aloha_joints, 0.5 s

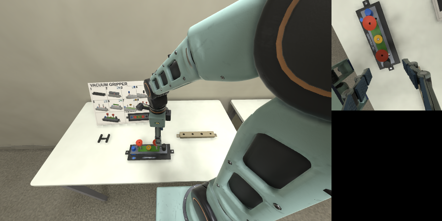R joints -20 1 9 130 0 48 -56, 317 155 184, 0 0 -100, 100 -9 0, 75. Torso joints 397. Base. Camera 1 133 675, 70 -2 -71, -2 -100 0
[-0.345, 0.023, 0.151, 2.275, -0.003, 0.844, -0.984, 0.55, 0.397, 0.000, 0.000, 0.000]

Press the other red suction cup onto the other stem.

[0.138, 0.029, 0.642, 2.275, -0.023, 0.843, -0.963, 0.55, 0.397, 0.000, 0.000, 0.000]
